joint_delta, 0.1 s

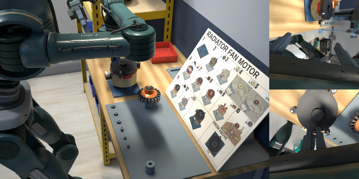R joints 91 14 -91 107 -90 89 -133, 361 19 146, 0 1 -100, 72 -70 0, 9. L joints 127 113 -131 134 -59 63 -173, 289 247 178, 19 -79 -59, -24 -62 75, 110. Torso joints 431. Base. Camera 139 -965 711, 24 78 -57, 96 -29 1

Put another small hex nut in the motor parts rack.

R499583499573501502575497 L500500500500500500501500 B500500500
